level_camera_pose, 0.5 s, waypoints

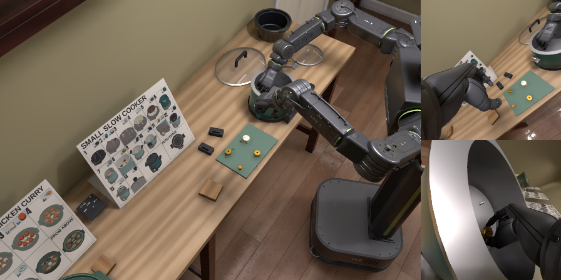R 226 1332 1261, -25 96 9, -37 -1 -93, 11, tips 7 22 105, 18 53 106, 6 37 58, -8 35 52, -18 34 46. L 184 1080 928, 1 100 0, 76 0 -65, 20, tips 13 -17 104, 13 -62 105, 6 -37 62, -9 -34 55, -19 -34 49. Base. Camera 1399, 0 80 60, 100 0 0
R557833565475596509463499407011t500500500i500500500m500500500r500500500l500500500 L546770482501600500576500435020t500500500i500500500m500500500r500500500l500500500 B500500500

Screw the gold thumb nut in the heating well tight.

R557833565475596509463499407018t507495500i494506500m500500499 L546770482501600501576500435020t501501500i501500500
